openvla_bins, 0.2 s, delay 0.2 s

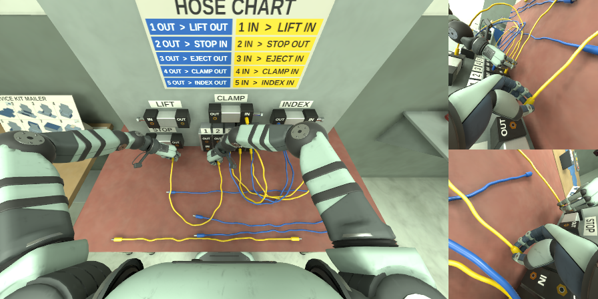R -31 61 789, 23 37 90, -97 14 19, 8, tips 11 28 104, 20 48 106, 5 49 105, -8 36 47. L -240 43 762, -1 37 93, -100 0 -1, 8, tips 10 -27 104, 20 -47 105, 4 -47 105, -8 -36 47. Base. Head 0 54. Camera 1547, 0 -58 -81

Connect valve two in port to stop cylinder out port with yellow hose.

128 127 129 128 128 128 0 128 128 128 128 128 128 128 128 128 128 128 128 129 127 128 128 128 128 0 128 128 128 128 128 128 128 128 128 128 128 128 128 128 128 128 128
